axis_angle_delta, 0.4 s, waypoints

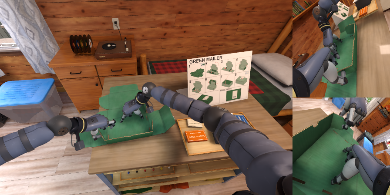R 563 -30 12, 1 0 -100, 1 100 0, 74, tips 15 -14 122, 15 106 123, 6 44 74, -10 41 66, -21 39 59. L 482 101 57, 7 -12 -99, -46 87 -14, 31, tips 16 -15 107, 16 -78 108, 6 -44 74, -10 -40 66, -21 -39 59. Base. Head -12 46. Camera 123 -18 633, 68 -15 -72, -22 -98 0

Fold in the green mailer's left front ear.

right position: -0.2 0.0 -2.1; rotation: -0.81 0.56 -0.19 1.5; gripper: 5.9; thumb: 0.0 0.6 0.1; index: 0.0 -0.1 0.0; middle: -0.1 0.0 0.0; ring: 0.0 0.0 0.0; little: 0.1 0.0 0.0
left position: -0.4 -5.8 -1.1; rotation: 0.02 0.03 -1.00 15.2; gripper: 3.0; thumb: 0.0 0.0 -0.1; index: 0.0 0.0 0.0; middle: 0.0 0.0 0.0; ring: 0.0 -0.1 -0.1; little: 0.0 0.0 -0.1
base: 0.0 0.0 0.0
